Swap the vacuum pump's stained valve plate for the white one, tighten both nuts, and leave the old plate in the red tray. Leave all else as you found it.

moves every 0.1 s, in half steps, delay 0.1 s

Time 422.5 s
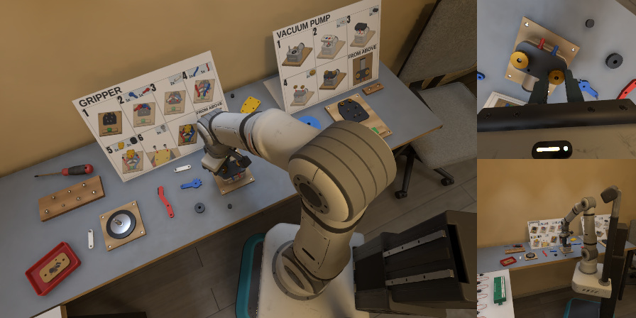C563 R480696338499600500441499419024e526579282

hold
R500500500500492500500
R498500501500454500500
R498500501500412500500
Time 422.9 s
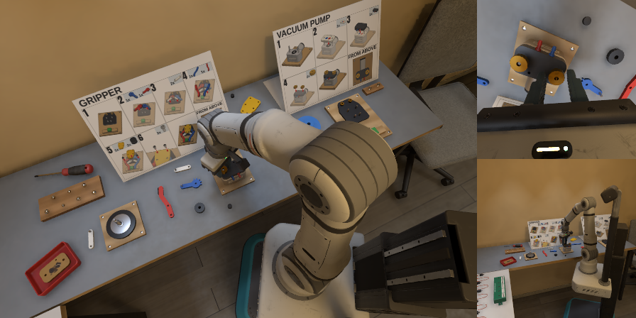C563 R480696338499600500442499419032e526579282

R500500500500390500500
R500500500500388500500
R500500500500388500500
R500500500500386500500
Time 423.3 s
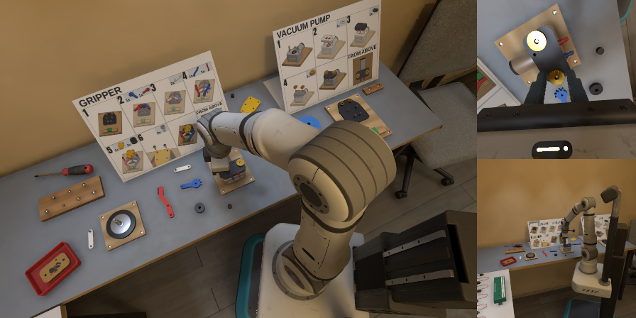C563 R480696338500600499517499401032e526579282

R500500500500386500500
R500500500500386500500
R500500500500386500500
R500500500500388500500
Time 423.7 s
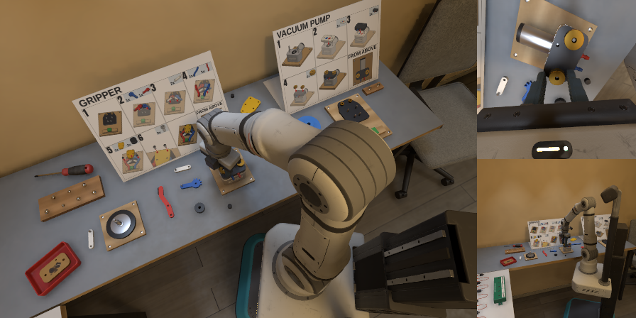C563 R480696338500600500585500447032e526579282

R500500500500388500500
R500498500500386500500
R500498500500386500500
R501500502500388500500
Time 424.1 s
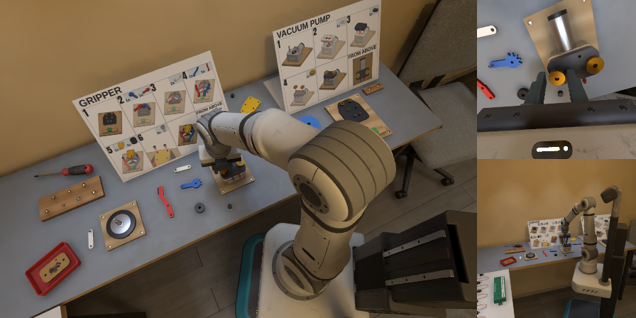C563 R480696339500600500596500527032e526579282

R503500500500388500500
R502500499500386500500
R499500498500386500500
R500500500500386500500
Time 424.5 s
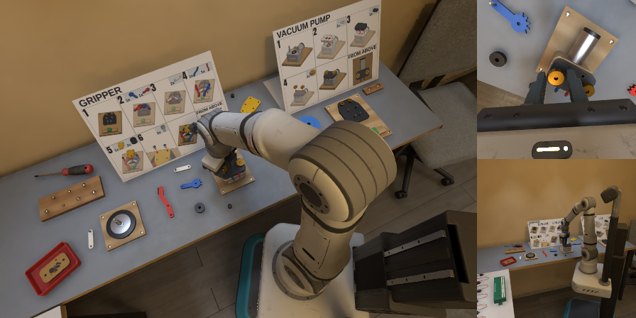C563 R480696339500600500544500590032e526579282

R500500500500386500500
R500498500500388500500
R500500500500388500500
R500500500501386502500
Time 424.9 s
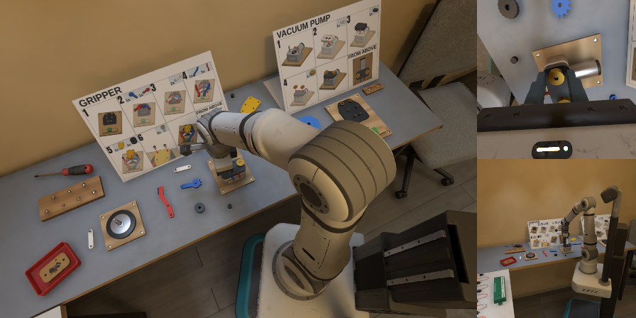C563 R480696339500600500464500593032e526579282

R500500500501386502500
R500498500500388500500
R500500500500388500500
R500500500500386500500
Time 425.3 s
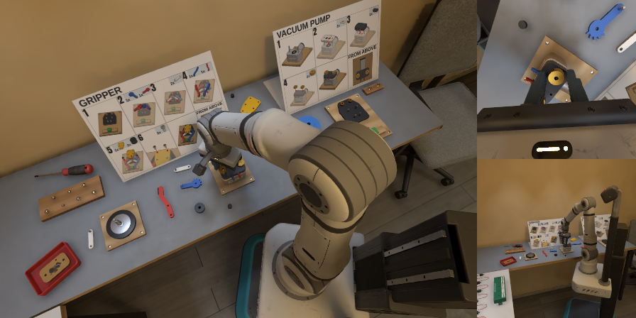C563 R480696338500600500407500536032e526579282

R500500500500386500500
R500500500500394500500
R500500500501434502500
R500498500501476502500
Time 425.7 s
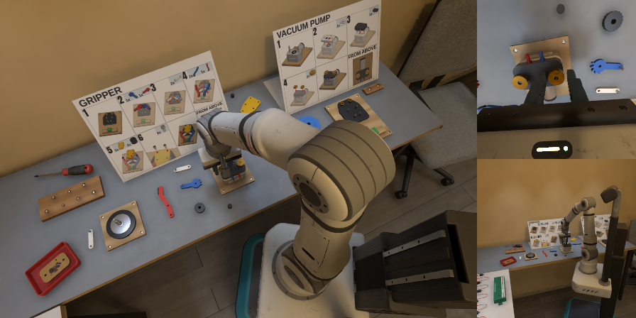C563 R480696338500600500409500459032e526579282

R500498500500496500500
R500500500500500500488
hold
hold
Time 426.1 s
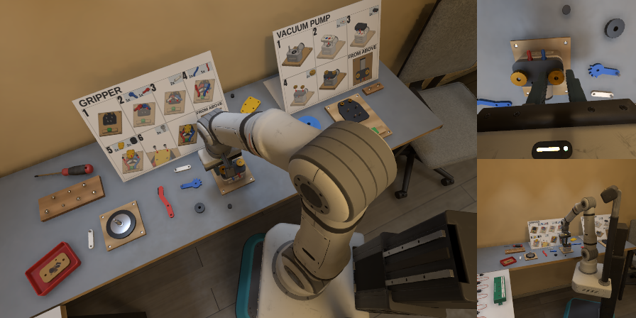C563 R480696338499600500411499455025e526579282

hold
hold
R500500500500500500495
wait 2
R500500500500546500500
R500500500500592500500
R500500500500612500500
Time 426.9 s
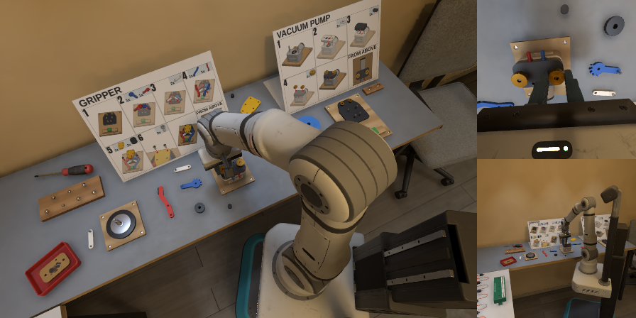C563 R480696338499600500409499459024e526579282

R500500500500614500500
R500500500500614500500
R500500500500614500500
R500498500498612501500
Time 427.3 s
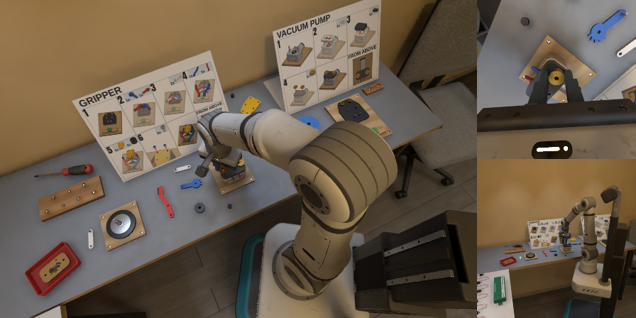C563 R480696338499600501412499547024e526579282

R500498500498612501500
R500498500500614500500
R500498500499614498500
R498498501499614498500
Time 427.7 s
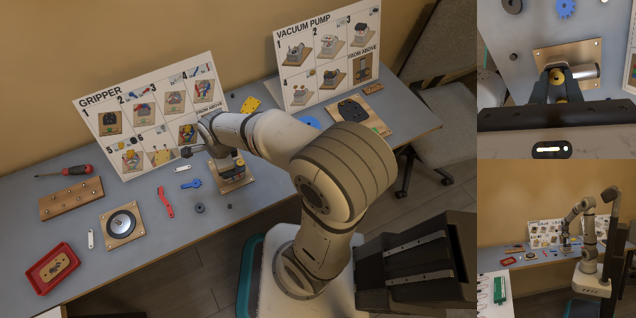C563 R480696339500600501476499597024e526579282

R498498501500614500500
R498498501500614500500
R498498501501614502500
R498498501501612502500
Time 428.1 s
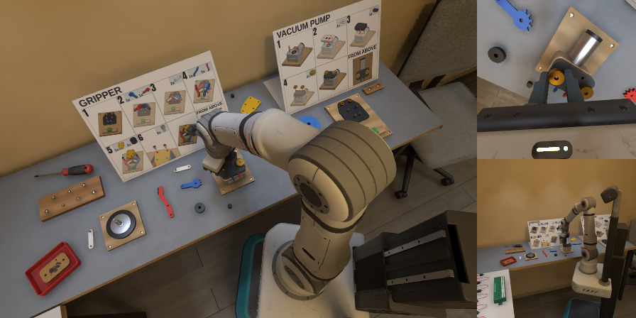C563 R480696339501600500556500583024e526579282

R498498501500612500500
R498498501500614500500
R498498501500614500500
R500498500501614502500
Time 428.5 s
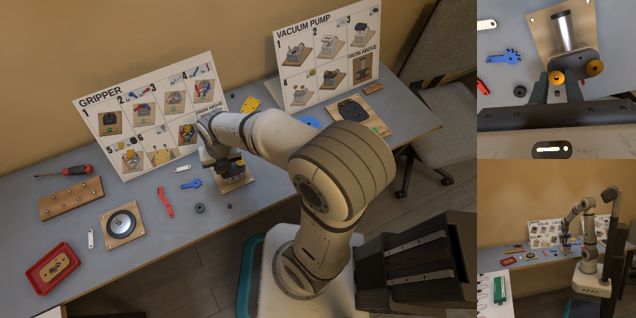C563 R480696338501600500599499514024e526579282

R500498500500614500500
R501498502500614500500
R501498502500614500500
R501498502500612500500
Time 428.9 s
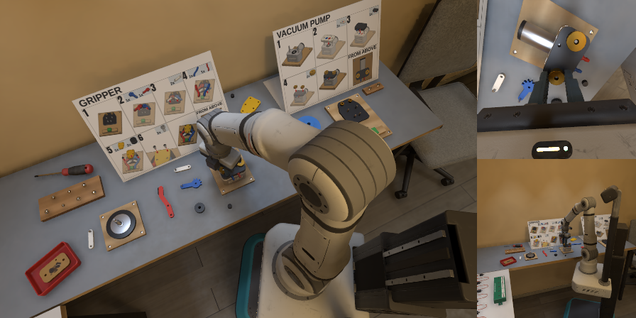C563 R480696338500600499577499436024e526579282

R501498502500612500500
R501498502500614500500
R501498502500614500500
R501498502500614500500
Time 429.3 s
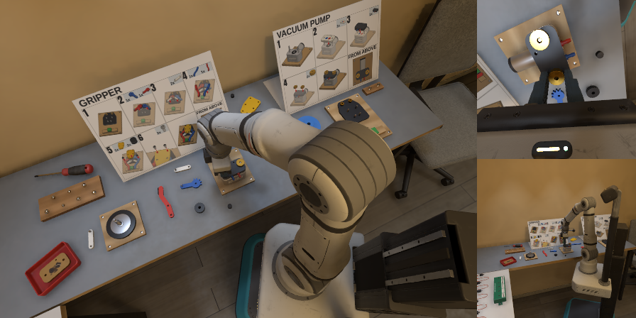C563 R480696338500600499504499400024e526579282

R501498502500606500514
R501498502500566500508
R501498502500524500500
R500498500
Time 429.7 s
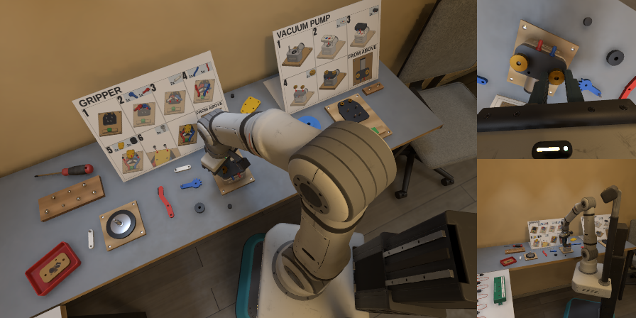C563 R480696338499600500439499421027e526579282

R499500498500492500500
R500500500500454500500
R500500500500412500500
R500500500500390500500
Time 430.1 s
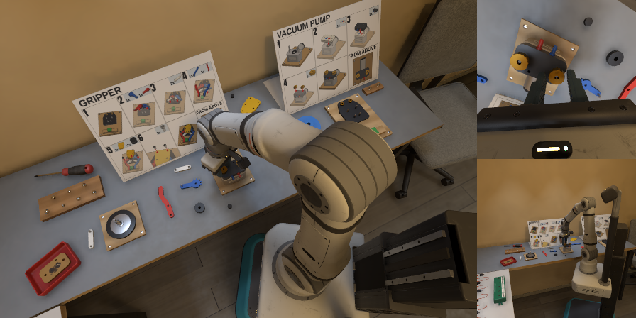C563 R480696338499600500448499414032e526579282

R500500500500386500500
R500500500500386500500
R500500500500386500500
R500500500500386500500
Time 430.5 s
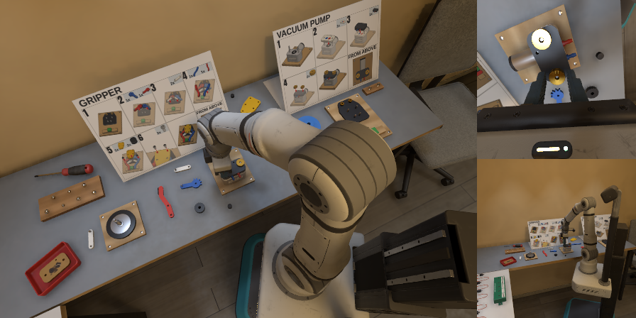C563 R480696338500600499528499404032e526579282

R500500500500388500500
R500500500500388500500
R500500500500386500500
R500498500500386500500
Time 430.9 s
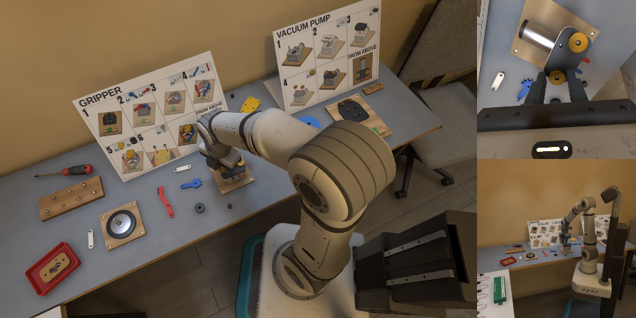C563 R480696339500600500590500456032e526579282

R500498500500386500500
R500500500500388500500
R500500500500388500500
R500500500500386500500
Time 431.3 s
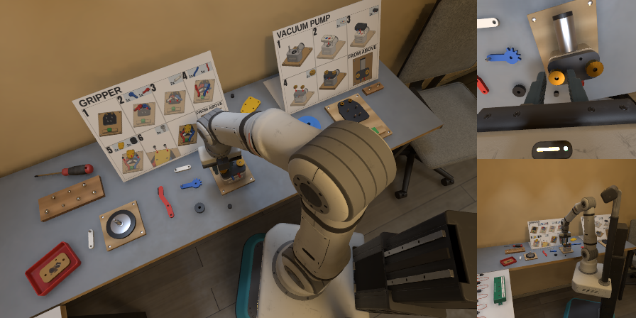C563 R480696339500600500593500537032e526579282

R502500499500386500500
R502500499500386500500
R500498500500386500500
R500498500500388500500
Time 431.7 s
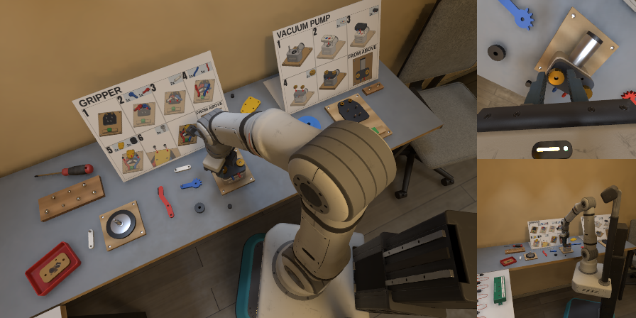C563 R480696339500600500534500594032e526579282

R500500500500388500500
R500500500500386500500
R500500500500386500500
R500500500501386502500
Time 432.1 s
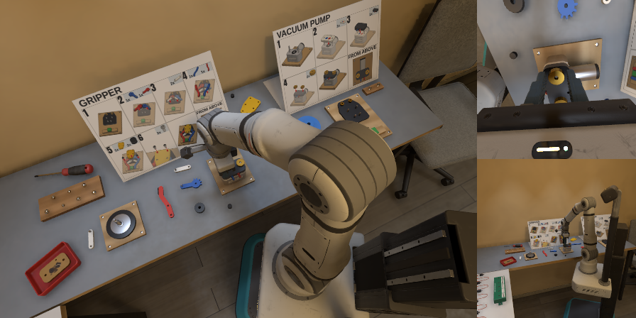C563 R480696339500600500453500588032e526579282

R500500500501386502500
R500500500500388500500
R500500500500388500500
R500500500500386500500
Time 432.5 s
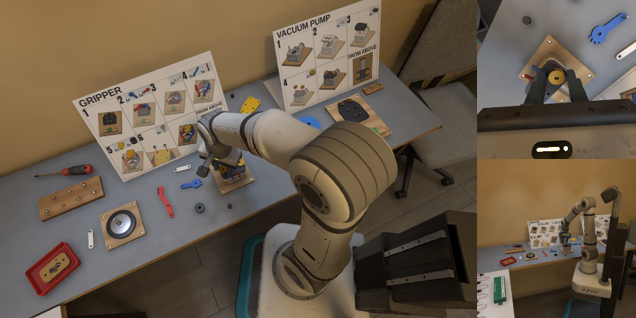C563 R480696338499600500403499525032e526579282

R500498500500394500500
R498498501500434500500
R500500500500476500500
R500500500500496500500
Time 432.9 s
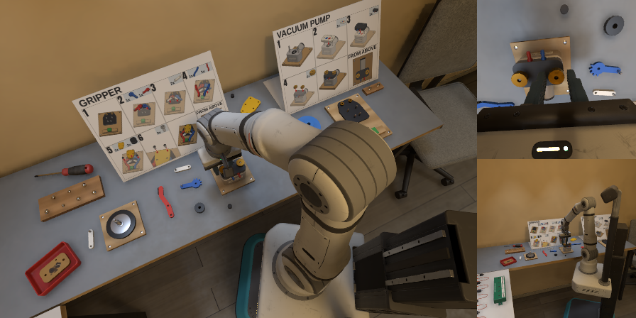C563 R480695338500600500410500457032e526579282

R500500500500500500489
hold
hold
hold
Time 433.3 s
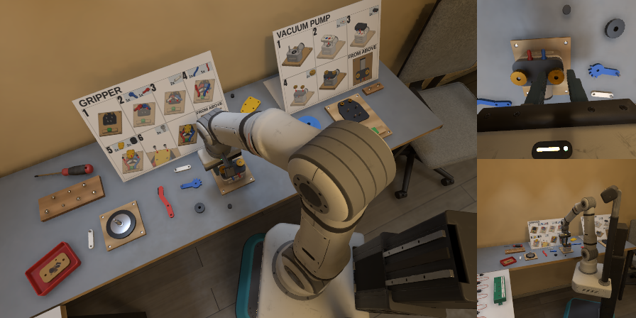C563 R480696338500600500411500455027e526579282

R500500500
R500500500500500500495
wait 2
R500500500500546500500
R500500500500592500500
R500500500500612500500
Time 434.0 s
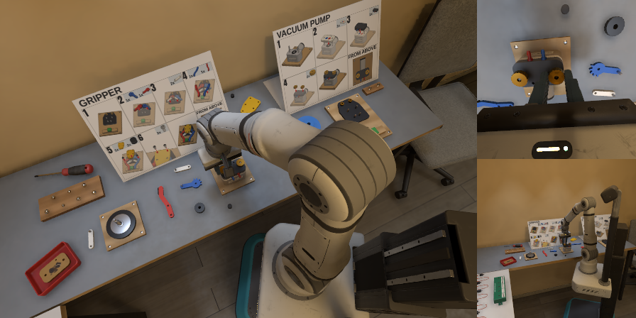C563 R480696338500600500406500466024e526579282

R500500500500614500500
R500500500500614500500
R500500500500614500500
R500500500500614500500
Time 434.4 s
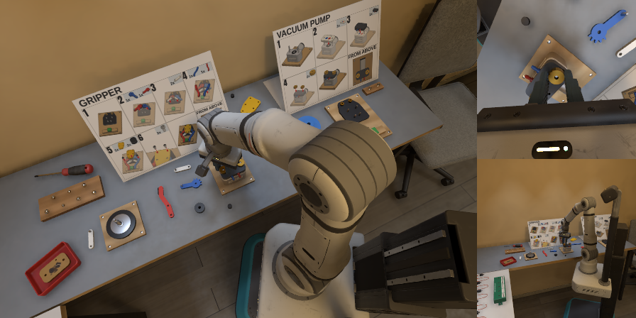C563 R480696339500600500412500547024e526579282

R500500500500612500500
R500500500500612500500
R498500501500614500500
R498500501500614500500
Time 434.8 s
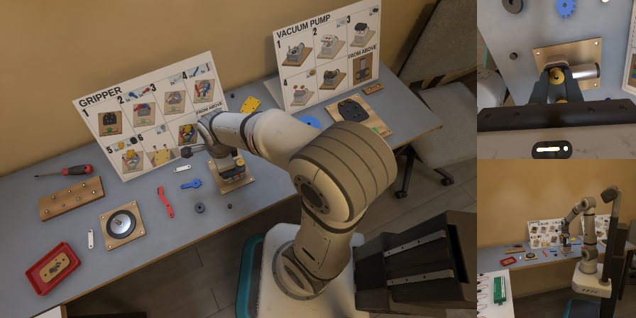C563 R480696339500600500475500597024e526579282

R498500501500614500500
R498500501500614500500
R498500501500614500500
R498500501500612500500
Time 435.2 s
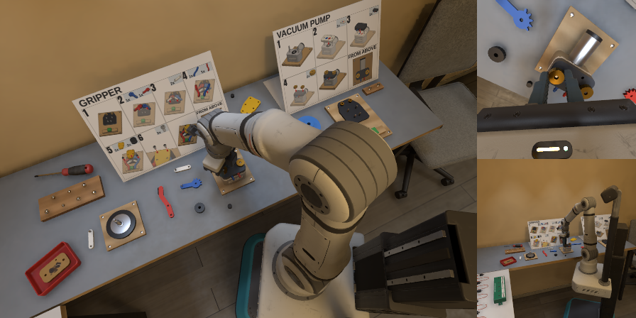C563 R480696339500600500547500588024e526579282

R500500503500612500500
R500500503500614500500
R500498503500614500500
R500498503500614500500
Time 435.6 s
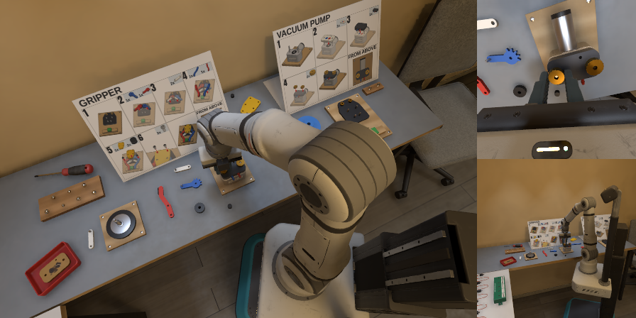C563 R480696338500600499599500514024e526579282

R500498503502614499500
R500498503502614499500
R500498503500612500500
R501498502500614500500
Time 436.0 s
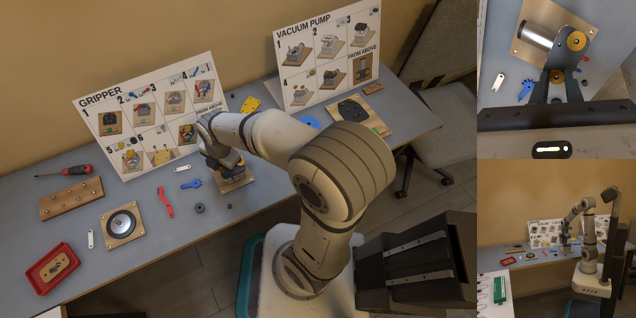C563 R480696338500600499577499436024e526579282

R501498502500614500500
R501498502500614500500
R501498502500614500500
R501498502500612500500
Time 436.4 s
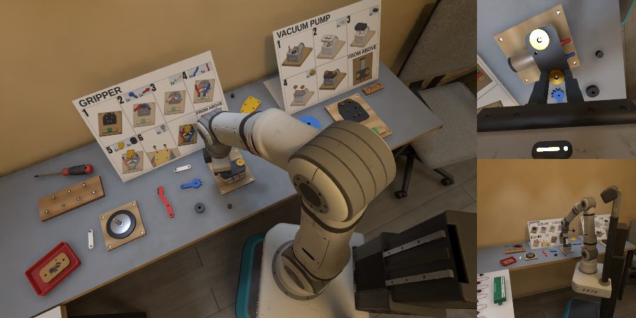C563 R480696338499600499504499400024e526579282

R501498502500604500515
R501498502500568500508
hold
hold
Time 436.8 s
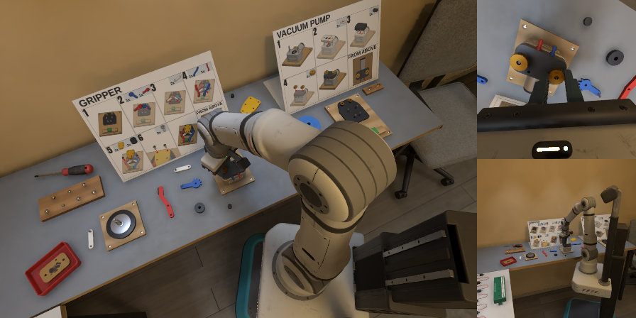C563 R480696338499600500439499421024e526579282

hold
hold
R500500500500492500500
R499500498500454500500
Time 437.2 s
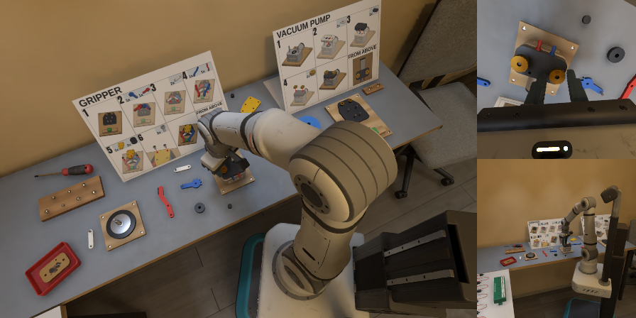C563 R480696338499600500437499422032e526579282

R499500498500412500500
R500500500500390500500
R500500500502386499500
R500500500502386499500
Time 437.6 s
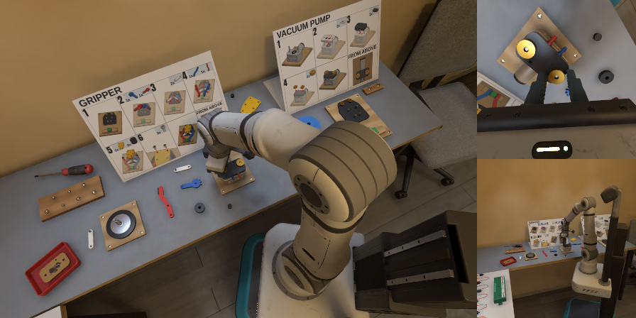C563 R480696338499600499486499401032e526579282

R500500500500386500500
R500500500500388500500
R500500500500388500500
R502500499500386500500
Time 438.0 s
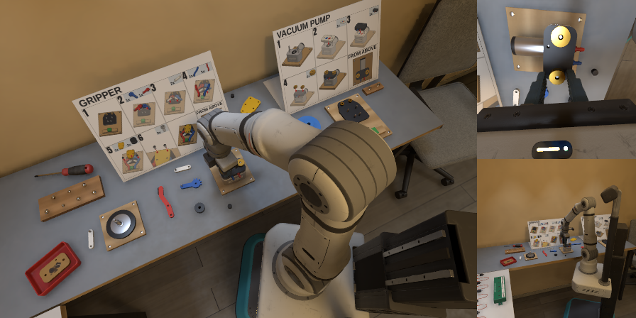C563 R480696339500600500564500423032e526579282

R500500500500386500500
R500500500500386500500
R500498500500388500500
R500500500500388500500
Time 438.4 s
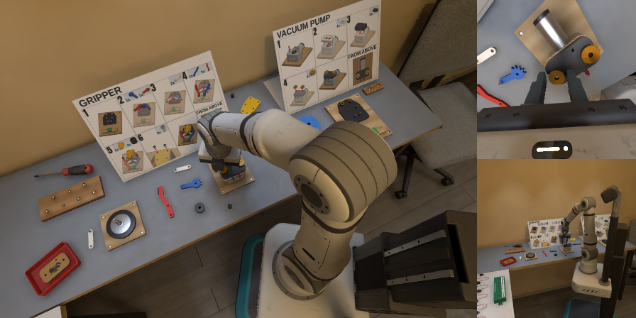C563 R480696339500600500600500497032e526579282

R500500500500386500500
R500500500500386500500
R500498500500386500500
R500500500502386499500
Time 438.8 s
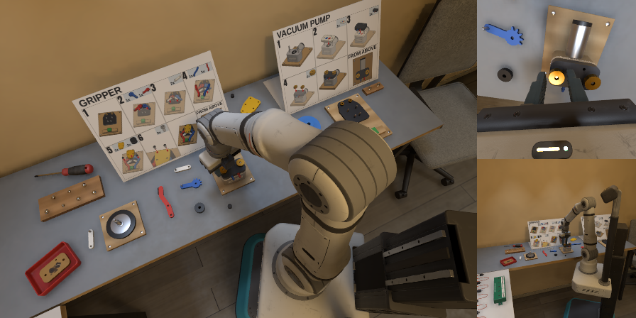C563 R480696339500600500570500572032e526579282

R500500500502386499500
R500500500500388500500
R501500502500388500500
R500500500500386500500
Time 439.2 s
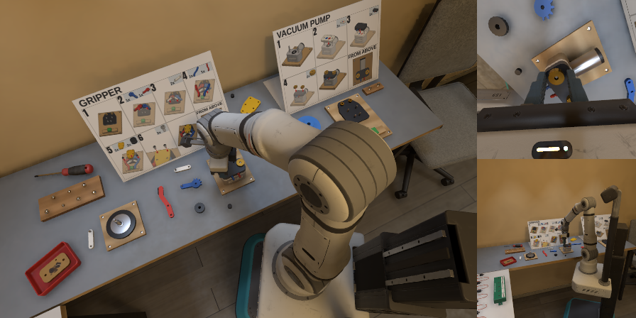C563 R480696339500600500493500600032e526579282

R500498500500386500500
R500498500500386500500
R500500500500388500500
R500500500500388500500
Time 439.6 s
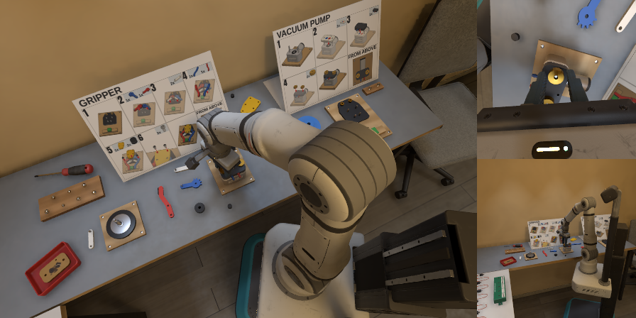C563 R480696339500600500421500562032e526579282

R500500500500386500500
R500500500501386502500
R500500500501394502500
R500500500500434500500
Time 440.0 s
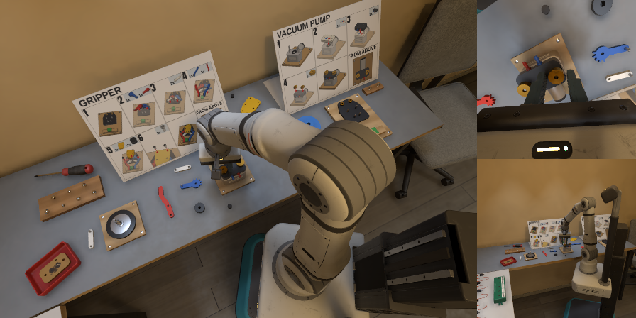C563 R480696338499600500401499483032e526579282

R500500500500476500500
R500500500500496500500
R502498499500500500483
hold
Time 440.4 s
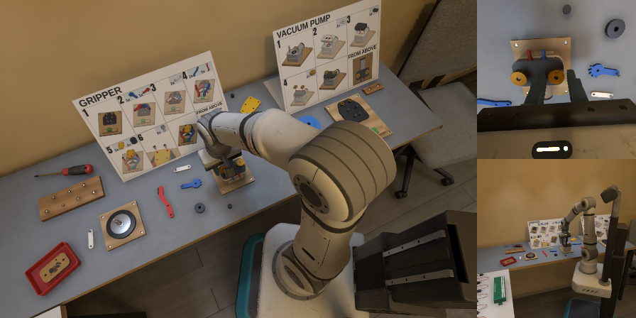C563 R480696338499600500411499454032e526579282

R500500500
hold
hold
hold
R501500502500546500500
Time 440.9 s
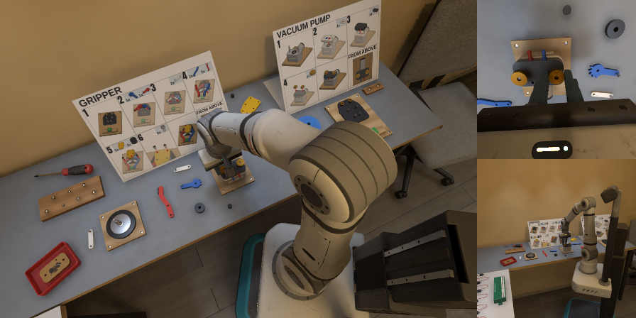C563 R480696338499600500411499455024e526579282

R500500500500592500500
R500500500500610500500
R500500500500610500500
R500500503500610500500
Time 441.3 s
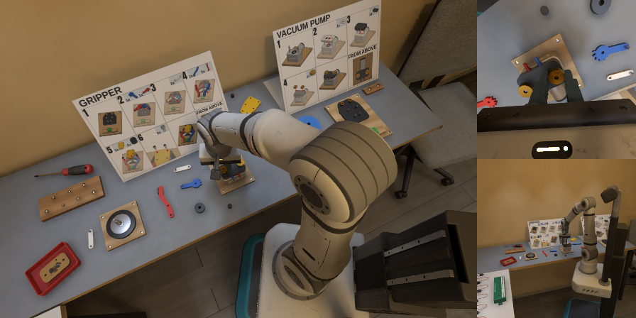C563 R480696338499600500400499506024e526579282

R500500503500612500500
R500500503500612500500
R500500503500612500500
R500500500500610500500
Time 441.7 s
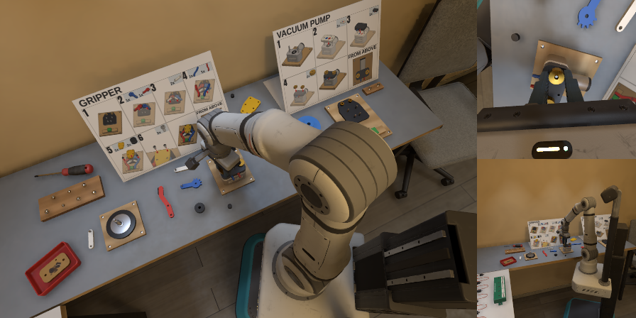C563 R480696339500600500436499577024e526579282

R500500500500610500500
R500500500500612500500
R500500500500612500500
R500500500500612500500
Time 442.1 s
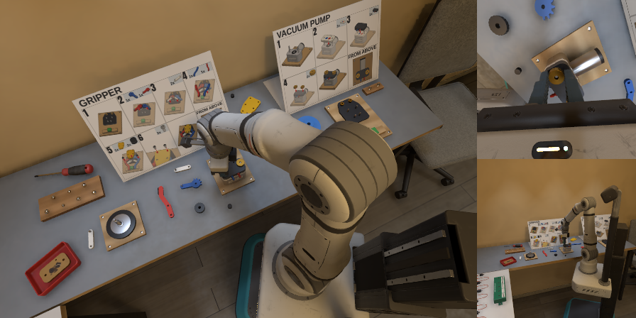C563 R480696339500600501513499599024e526579282

R500500500500612500500
R500500500500610500500
R500500500500610500500
R500500500500612500500
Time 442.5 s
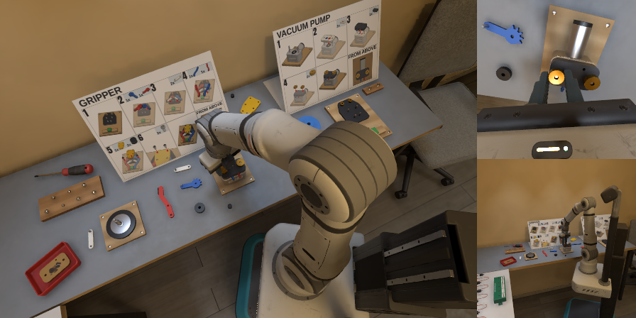C563 R480696339500600500581499558024e526579282

R500500500500612500500
R500500500500612500500
R500500500500608500500
R500500500500590500500
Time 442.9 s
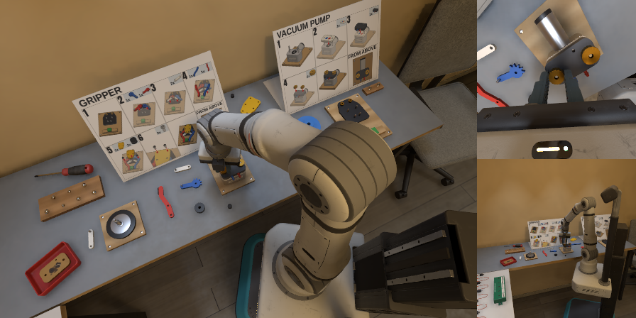C563 R480696338501600500598499480024e526579282

R500500500500570500500
R500500500500560500500
R500500500500556500500
R501500502500544500500
